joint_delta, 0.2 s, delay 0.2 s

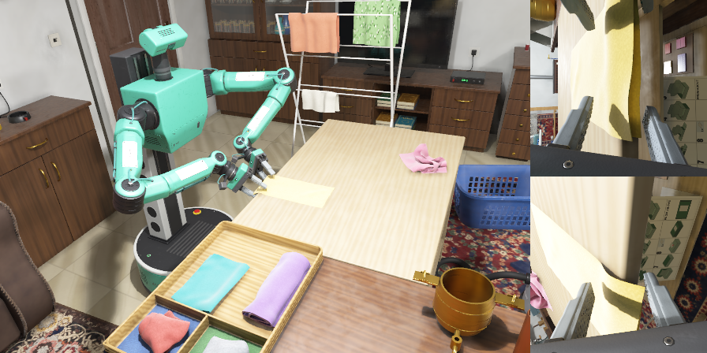R joints 67 51 -90 128 -161 62 -18, 570 -134 782, 74 28 -62, -58 -22 -79, 52. L joints 94 18 -127 121 0 -72 28, 561 -25 783, 84 -37 -40, -37 17 -92, 52. Torso joints 493. Base. Camera 1308 -1328 1668, -44 74 -51, 88 47 -7

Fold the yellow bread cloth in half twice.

R503501502506504506500500 L509506506507512506496500 B500500500
